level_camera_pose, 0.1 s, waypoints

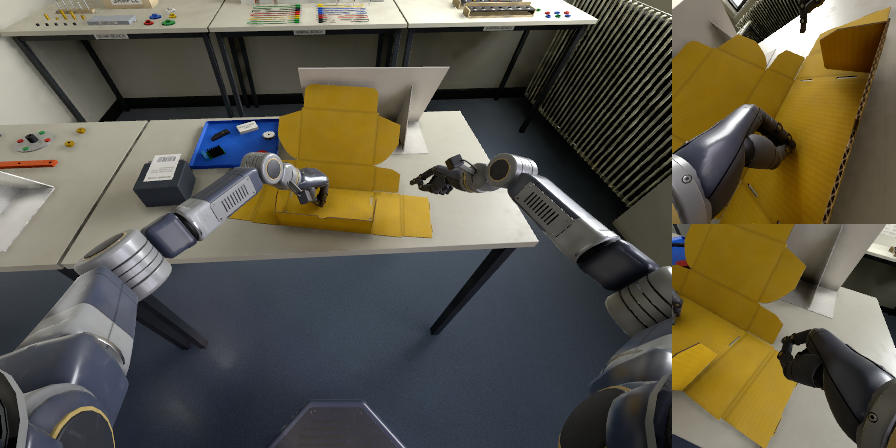R 233 557 528, -43 90 -5, -7 2 100, 0, tips 33 78 95, 28 106 124, 5 40 64, -10 38 59, -22 37 55. L -50 597 549, 7 99 7, -73 10 -68, 0, tips 15 -47 122, 24 -48 125, 6 -47 123, -10 -43 56, -22 -42 51. Base. Head 0 52. Camera 1463, 0 79 62, 100 0 0
R558639382457590495493502600000t500500500i500500500m500500500r500500500l500500500 L487649387507599507427510432000t500500500i500500500m500500500r500500500l500500500 B500500500 E500500

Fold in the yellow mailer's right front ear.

R558639382457590496493501600000t500499500i500503498 L487652386506600505427508433000t505470482i494516492m499514491l501501501 B499500500 E501499
